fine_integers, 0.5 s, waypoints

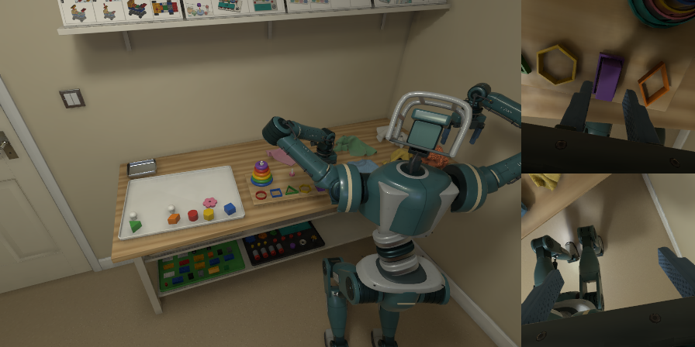R 285 -304 289, 0 0 -100, 0 -100 0, 110. L 322 237 86, 0 0 -100, 21 -98 0, 36. Base. Camera -792 504 909, 81 1 -59, 1 -100 -1
28526,-30366,28863,-31413,29,-4,11000,32237,23689,8562,31212,3307,-41,3602,0,0,0

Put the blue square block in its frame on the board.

28528,-30349,28902,-31417,25,-6,11000,32264,23677,9021,31229,3325,-64,3602,-6,26,0
